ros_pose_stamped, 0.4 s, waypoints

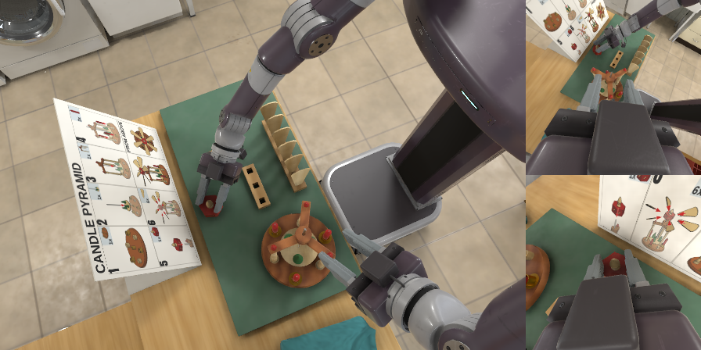R 670 -35 58, 61 58 -54, 69 -72 0, 41. L 486 219 359, 25 -72 -65, -94 -33 0, 43. Camera 610 260 932, -10 -33 -94, -92 39 -4
right_pose: {position: {x: 0.6696, y: -0.0352, z: 0.0584}, orientation: {x: -0.814, y: -0.326, z: -0.446, w: 0.178}}
right_gripper: {position: 0.0408}
left_pose: {position: {x: 0.4862, y: 0.2192, z: 0.3591}, orientation: {x: 0.740, y: -0.525, z: 0.341, w: 0.244}}
left_gripper: {position: 0.0427}

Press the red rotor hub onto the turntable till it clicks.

right_pose: {position: {x: 0.6695, y: -0.0352, z: 0.0584}, orientation: {x: -0.817, y: -0.325, z: -0.442, w: 0.179}}
right_gripper: {position: 0.0008}
left_pose: {position: {x: 0.4865, y: 0.2194, z: 0.3591}, orientation: {x: 0.743, y: -0.522, z: 0.341, w: 0.244}}
